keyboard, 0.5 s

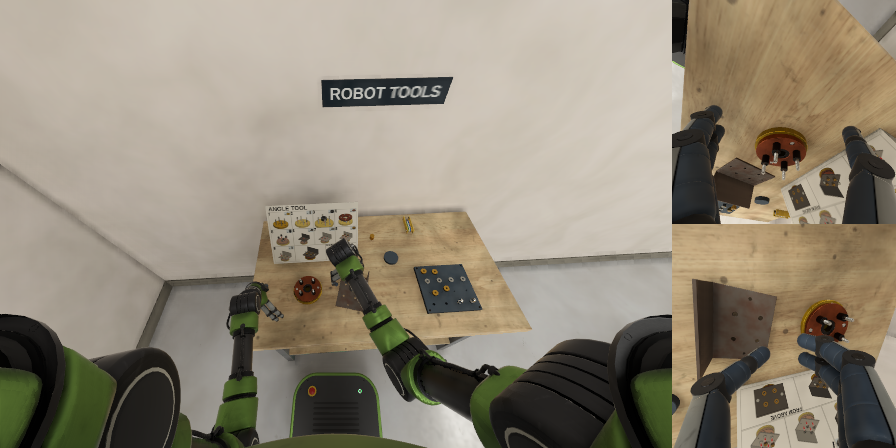R 24 847 377, -27 96 1, -96 -26 -11, 30, tips 0 -24 145, 12 23 147, -12 23 147. L -261 907 319, 22 97 13, -50 0 86, 126, tips 0 75 145, 12 -74 147, -12 -74 147. Base. Head 0 52. Camera 1005, 0 78 62, 100 0 0

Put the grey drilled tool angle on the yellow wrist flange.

R> d72 f21 w3 k1 e13 j5
